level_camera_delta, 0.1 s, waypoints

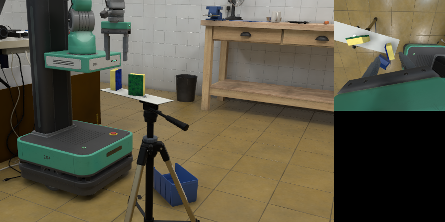R -202 191 1512, 0 100 0, -97 0 23, 64. Camera 954, 1 26 96, 100 -3 0

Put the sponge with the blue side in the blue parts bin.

R499511500500499500500
